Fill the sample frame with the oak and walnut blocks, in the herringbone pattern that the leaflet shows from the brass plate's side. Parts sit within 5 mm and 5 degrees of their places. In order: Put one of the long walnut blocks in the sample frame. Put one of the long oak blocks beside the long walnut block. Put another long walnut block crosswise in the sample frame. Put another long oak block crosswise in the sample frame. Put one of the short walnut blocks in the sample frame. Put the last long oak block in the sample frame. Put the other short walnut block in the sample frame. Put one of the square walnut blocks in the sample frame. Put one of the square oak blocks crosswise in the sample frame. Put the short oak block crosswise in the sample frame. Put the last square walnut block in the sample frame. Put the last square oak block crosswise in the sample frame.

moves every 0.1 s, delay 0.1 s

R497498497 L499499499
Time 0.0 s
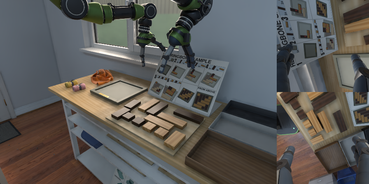C525 R538547415500600500590500543126t500425646i512574647m488574647e490462371 L522553488543588521421548462126t500575645i512426647m488426647e433490445

B502500496
B506501485
B511501471
B516501457
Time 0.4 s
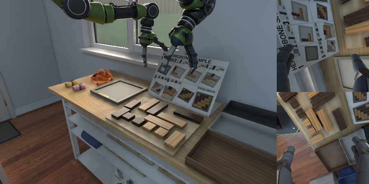C525 R541547412500600500591500541126t500425646i512574647m488574647e492460371 L526553484544588519420548464126t500575645i512426647m488426647e436490445

B521501446
B525501436
B528501430
B528501427
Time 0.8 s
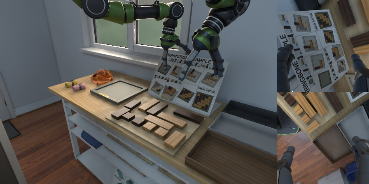C525 R558547384500600500598500522126t500425646i512574647m488574647e502460352 L559553458547588510414548481126t500575645i512426647m488426647e464490437

B528501427
B526501431
B524501438
B520501447
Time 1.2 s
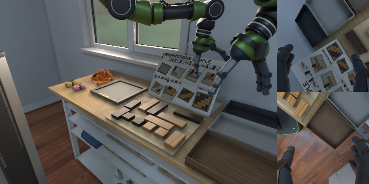C525 R570548352500600500600500501126t500425646i512574647m488574647e508460333 L586553424548588500412548499126t500575645i512426647m488426647e488491423

B516501458
B511501472
B505500487
hold
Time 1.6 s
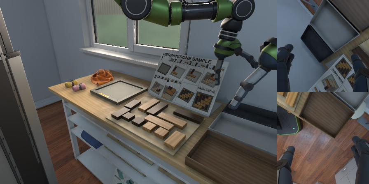C525 R574548337500600500600500492126t500425646i512574647m488574647e510460324 L596553408547588496412548507126t500575645i512426647m488426647e497491416

hold
hold
hold
hold
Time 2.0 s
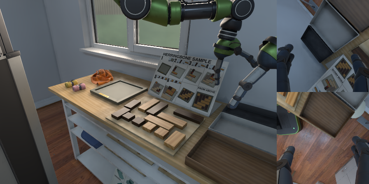C525 R572547338500600500600500492126t500425646i512574647m488574647e510460324 L594553408548588496413548507126t500575645i512426647m488426647e497491416

hold
hold
hold
hold
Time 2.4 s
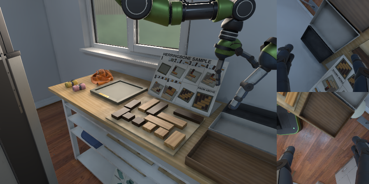C525 R573547337500600500600500492126t500425646i512574647m488574647e510460324 L595553408548588496412548507126t500575645i512426647m488426647e497490416

hold
hold
hold
hold
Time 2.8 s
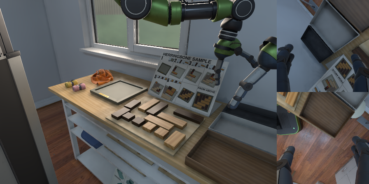C525 R573547337500600500600500492126t500425646i512574647m488574647e510460324 L595553408548588496412548507126t500575645i512426647m488426647e497490416

Lt500501500i500499500m500499500
Lt500507497i500493497m500493497
Lt500517490i500483491m500483491
Lt500523484i500477485m500477485
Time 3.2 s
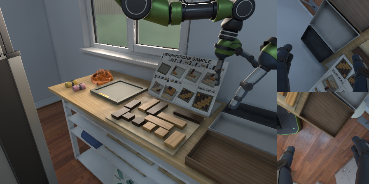C525 R573547337500600500600500492126t500425646i512574647m488574647e510460324 L595553408548588496412548507126t500579644i512422645m488422645e497490416

Lt500520485i500479485m500479485
hold
hold
Lt500502498
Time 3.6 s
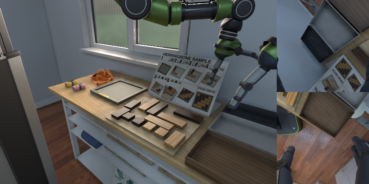C525 R573547337500600500600500492126t500425646i512574647m488574647e510460324 L595553408548588496412548507126t500602628i512399630m488399630e497490416

hold
L497499500t500493505i500508505m500508505
L495500501t500487509i500513508m500513508
L492503503500498501500t500487509i500513508m500513508
L486506507500497502500t500496503i500502502m500502502
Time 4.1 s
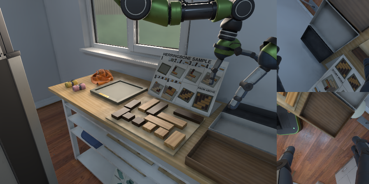C525 R573547337500600500600500492126t500425646i512574647m488574647e510460324 L594553408548588496412548507126t500594634i512407635m488407635e497491416

L479510511500495503500t500498502i500502502m500502502
L471514515500493504500t500493504i500506503m500506503
L464518519500490505500t500497501i500504502m500504502
L458522522500487506500t500499500i500502501m500502501
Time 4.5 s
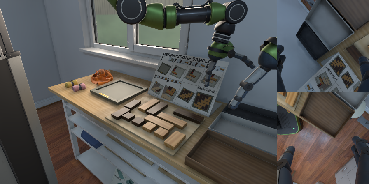C525 R573547337500600500600500492126t500425646i512574647m488574647e510459324 L587558413544590499410544500126t500586638i512414639m488414639e491496418

L454524525500485508500t500502499
L452525526499484509500
L452526527499482510500
L452527527498481510500
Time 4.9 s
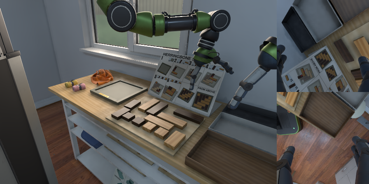C525 R573547337500600500600500492126t500425646i512574647m488574647e510459324 L572566421535593506408536484126t500588637i512413638m488413638e482502421

L452527527497481510500
L451526528497480510500
L451526528496480511500
L450527527496480510500
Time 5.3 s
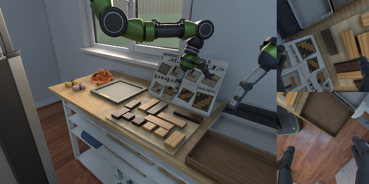C525 R573547337500600500600500492126t500425646i512574647m488574647e510459324 L559574429525596509410526466126t500588637i512413638m488413638e476505424

L451527527495480510500
L451526526495481509500
L452526527495481509500
L452527527495482508500
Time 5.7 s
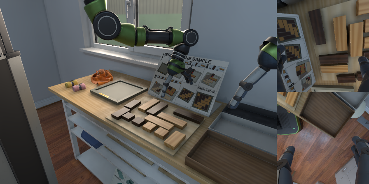C525 R573547337500600500600500492126t500425646i512574647m488574647e510459324 L544582438513599508417515446126t500588637i512413638m488413638e469508427

L455528526495483507500
L459531525495486506500
L467530523495488505500
L474528519496491504500
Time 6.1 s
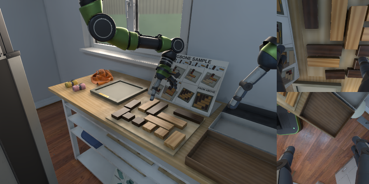C525 R573547337500600500600500492126t500425646i512574647m488574647e510459324 L530592447504600503427505432126t500588637i512413638m488413638e462510430

L482523515497493503500
L488516509
L492510506500497501500
hold
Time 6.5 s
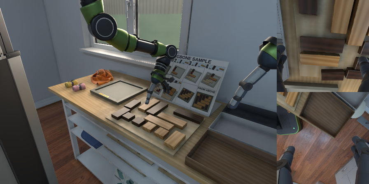C525 R573547337500600500600500492126t500425646i512574647m488574647e510459324 L525599451500600500432500426126t500588637i512413638m488413638e463510433

hold
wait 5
L499498498
hold
hold
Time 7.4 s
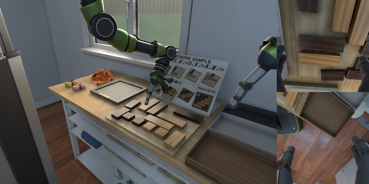C525 R573547337500600500600500492126t500425646i512574647m488574647e510459324 L524600452500600500433500426126t500588637i512413638m488413638e463510434

hold
L499500499t500498502i500502502m500502502
L499502500t500497502i500502501m500502501
L500507500t500488506i500509505m500509505
L500511500t500499501i500501501m500501501
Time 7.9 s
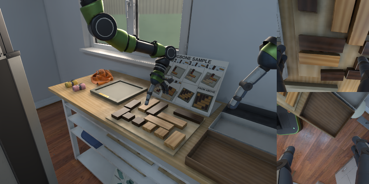C525 R573547337500600500600500492126t500425646i512574647m488574647e510459324 L524600452500600500433500426126t500587639i512414639m488414639e463510433

L500516499t500502499
L501520499
L501523500
L501524500
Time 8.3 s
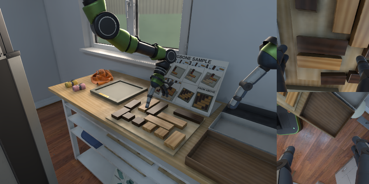C525 R573547337500600500600500492126t500425646i512574647m488574647e510459324 L524605452500600500433500426126t500585640i512416641m488416641e466509435

L500522500
L499518500
L499512499
L498508499
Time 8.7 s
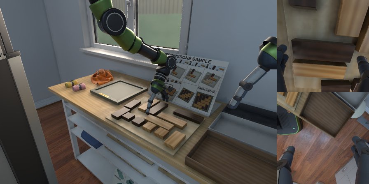C525 R573547337500600500600500492126t500425646i512574647m488574647e510459324 L525613452500600500433500426126t500586639i512416641m488416641e473505438

hold
hold
hold
hold
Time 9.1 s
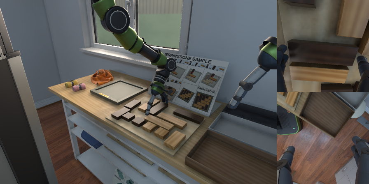C525 R573547337500600500600500492126t500425646i512574647m488574647e510459324 L525615452500600500433500426126t500586639i512416641m488416641e475504439

hold
L499499499t500495503i500507504m500507504
hold
L499499499t500495503
L499499499t500496503i500505503m500505503
Lt500497501i500503501m500503501
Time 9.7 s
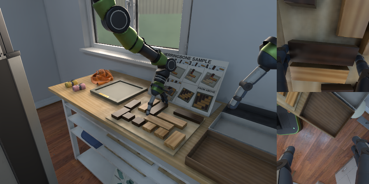C525 R573547337500600500600500492126t500425646i512574647m488574647e510459324 L525615452500600500433500426126t500582642i512421644m488421644e476503439

Lt500491504i500507503m500507503
Lt500485505i500512504m500512504
Lt500484505i500512504m500512504
Lt500484506i500513505m500513505
Li500513505m500513505
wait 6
L498497499
L498494499
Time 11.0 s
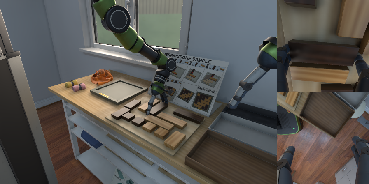C525 R573547337500600500600500492126t500425646i512574647m488574647e510459324 L525615452500600500433500426126t500580642i512422644m488422644e476503439

L498488499
L499482500
L497476501
L493471505
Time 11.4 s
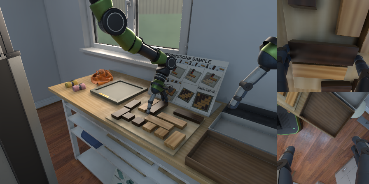C525 R573547337500600500600500492126t500425646i512574647m488574647e510459324 L525612452500600500433500426126t500580642i512422645m488422645e472505438

L484474514
L475480525
L467488534
L462493539
